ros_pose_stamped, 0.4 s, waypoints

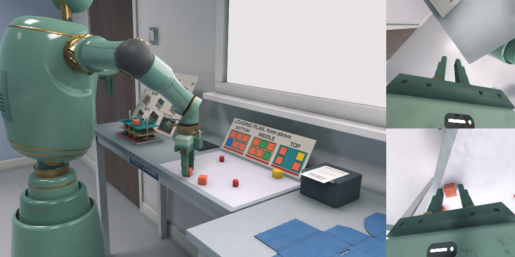R 320 -455 23, 0 1 -100, 83 56 0, 37. L 402 401 156, 1 0 -100, -77 -64 -1, 20. Base. Camera -283 -1366 441, 55 80 -25, 83 -56 0
right_pose: {position: {x: 0.3205, y: -0.4547, z: 0.0230}, orientation: {x: -0.467, y: -0.884, z: -0.005, w: 0.004}}
right_gripper: {position: 0.0370}
left_pose: {position: {x: 0.4024, y: 0.4005, z: 0.1561}, orientation: {x: -0.906, y: 0.422, z: -0.005, w: 0.001}}
left_gripper: {position: 0.0202}
base: {forward: 0.0000, left: 0.0000, turn_left: 0.000}

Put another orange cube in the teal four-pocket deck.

right_pose: {position: {x: 0.3195, y: -0.4550, z: 0.0224}, orientation: {x: -0.467, y: -0.884, z: -0.005, w: 0.004}}
right_gripper: {position: 0.0180}
left_pose: {position: {x: 0.4025, y: 0.4006, z: 0.1560}, orientation: {x: -0.906, y: 0.422, z: -0.005, w: 0.001}}
base: {forward: 0.0001, left: 0.0002, turn_left: 0.000}
